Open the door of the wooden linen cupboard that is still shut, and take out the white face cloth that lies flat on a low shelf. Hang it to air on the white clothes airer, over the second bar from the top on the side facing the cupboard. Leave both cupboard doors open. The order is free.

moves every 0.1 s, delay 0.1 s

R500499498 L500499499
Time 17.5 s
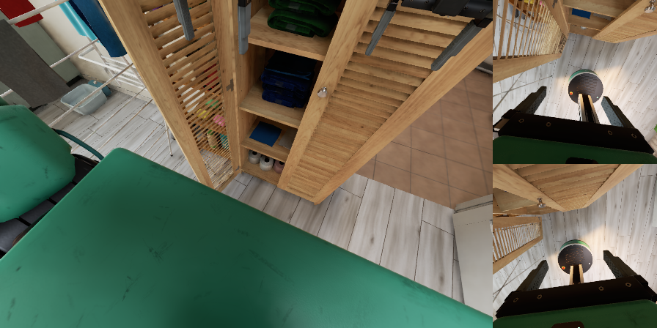C560 R578553339500600500590500457110e634530272 L486549345500600500590500457110e401478309 E525560

E510495
E534481
L500499498 E568463
E600445
E622433
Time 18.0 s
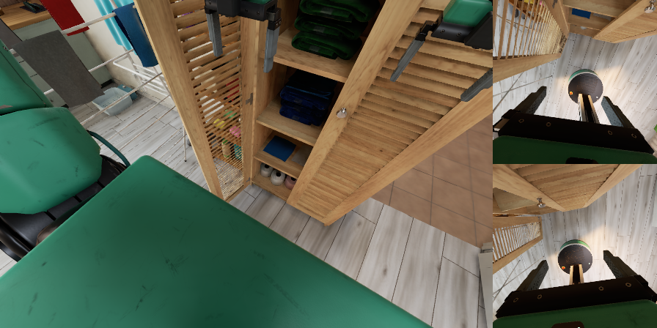C553 R599555317500600500579500438110e639533240 L511551344500600500579500438110e421480328 E538553

E628430
E616436
E589451
hold
hold
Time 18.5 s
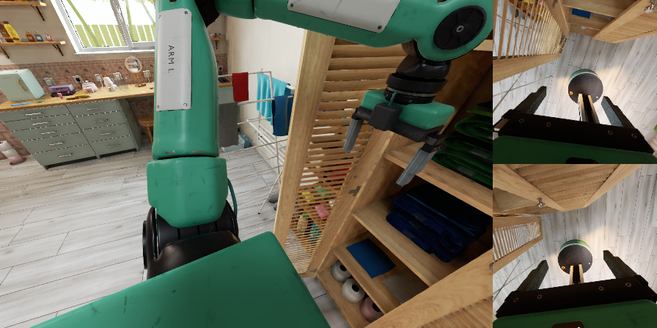C536 R629561252500600500536500407110e624539165 L567557320500600500536500407110e481486352 E569536

hold
hold
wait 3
R499500499 L499500499
R499502499 L499502499
R499504499e500506501 L499504499e503505500
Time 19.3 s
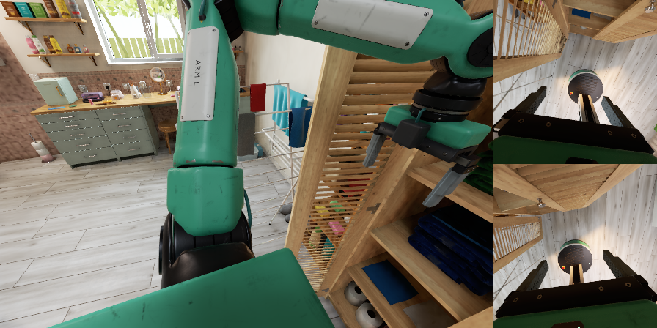C535 R631562245500600500531500405110e621540159 L572558316500600500531500405110e488487353 E572534

R499508499e500510502 L499508499e502510500
R499511499e500514502 L499511499e502514499
R499514499e500516501 L499514499e502516500
R499517499e500519501 L499517499e503518500
R499520499e501521501 L499520499e503520500
